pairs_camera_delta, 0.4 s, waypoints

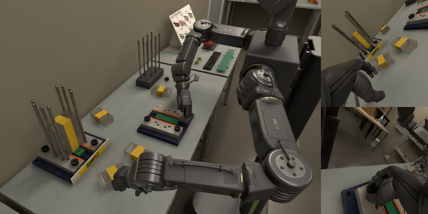R 119 29 1009, -1 79 61, 16 61 -78, 20, tips 14 22 104, 21 55 105, 5 54 105, -9 36 47, -18 35 42. L -92 243 650, 0 79 61, 81 36 -47, 43, tips 13 -11 104, 20 -67 105, 5 -67 105, -8 -34 55, -18 -32 50. Base. Camera 691, 1 -79 -61

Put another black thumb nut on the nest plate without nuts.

R: position x=-1 y=+0 z=+1 rotation rx=-0.4 ry=+16.1 rz=+12.2 grip=-15 thumb thumb_x=+0 thumb_y=+18 thumb_z=-5 index index_x=-2 index_y=-10 index_z=-2 middle middle_x=+0 middle_y=-6 middle_z=-2 ring ring_x=+0 ring_y=-1 ring_z=+0 little little_x=+0 little_y=+0 little_z=+0 | L: position x=+0 y=+0 z=+0 grip=-1 thumb thumb_x=+0 thumb_y=+0 thumb_z=+0 index index_x=+0 index_y=+0 index_z=+0 middle middle_x=+0 middle_y=+0 middle_z=+0 ring ring_x=+0 ring_y=+1 ring_z=-1 little little_x=+0 little_y=+0 little_z=+0 | base forward=+0 left=+0 turn_left=+0.0
